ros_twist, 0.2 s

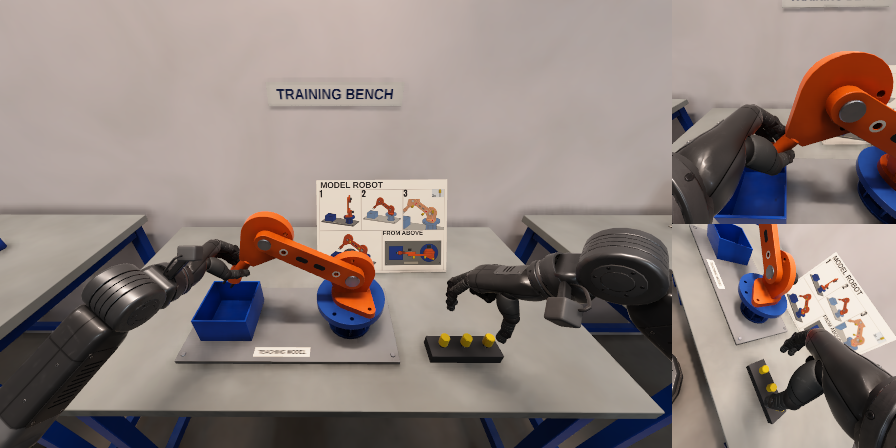R 407 -260 977, -1 0 -100, 79 61 0, 75, tips 15 0 125, 24 89 126, 6 93 125, -10 40 66, -21 39 60. L 526 203 993, 40 -55 -74, -91 -31 -26, 15, tips 16 -34 124, 21 -62 125, 5 -66 125, -12 -72 122, -29 -61 109. Base. Head 0 29. Camera 119 -2 1368, 84 0 -54, 0 -100 0

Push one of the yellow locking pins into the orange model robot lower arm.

right_twist: {linear: {x: 0.032, y: 0.010, z: -0.055}, angular: {x: 0.00, y: -0.03, z: -0.51}}
right_gripper: {position: 0.055}
right_thumb: {thumb_x: 0.000, thumb_y: 0.038, thumb_z: 0.000}
right_index: {index_x: -0.001, index_y: -0.019, index_z: 0.000}
right_middle: {middle_x: 0.000, middle_y: -0.040, middle_z: 0.000}
right_ring: {ring_x: 0.000, ring_y: 0.000, ring_z: 0.000}
right_little: {little_x: 0.000, little_y: 0.000, little_z: 0.000}
left_twist: {linear: {x: 0.000, y: 0.000, z: 0.000}, angular: {x: 0.00, y: 0.00, z: 0.00}}
left_gripper: {position: 0.000}
left_thumb: {thumb_x: 0.000, thumb_y: 0.000, thumb_z: 0.000}
left_index: {index_x: 0.000, index_y: 0.000, index_z: 0.000}
left_middle: {middle_x: 0.000, middle_y: 0.000, middle_z: 0.000}
left_ring: {ring_x: 0.000, ring_y: 0.000, ring_z: 0.000}
left_little: {little_x: 0.000, little_y: 0.000, little_z: 0.000}
cmd_vel: {linear: {x: 0.000, y: 0.000}, angular: {z: 0.00}}
head: {pan: 0.00, tilt: 0.00}
